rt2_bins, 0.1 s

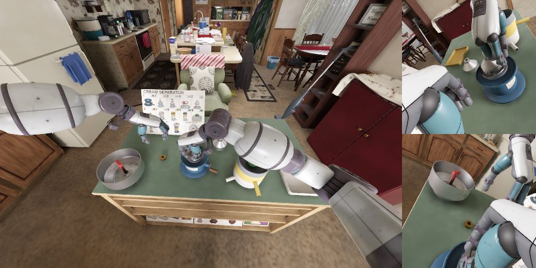R 571 55 932, 0 0 -100, 37 93 0, 3, tips 21 41 153, 24 73 155, 9 56 79. L 654 228 963, 0 0 -100, -38 92 0, 60, tips 21 -18 153, 30 -98 154, 6 -98 155. Base. Head 0 45. Camera 191 0 1458, 71 0 -71, 0 -100 0

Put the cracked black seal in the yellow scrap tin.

0 129 128 130 128 128 128 255 128 128 128 128 128 128 128 128 128 128 128 128 128 128 128 126 128 128 128 128 128 128 128 128 128 128 128 128 128 128
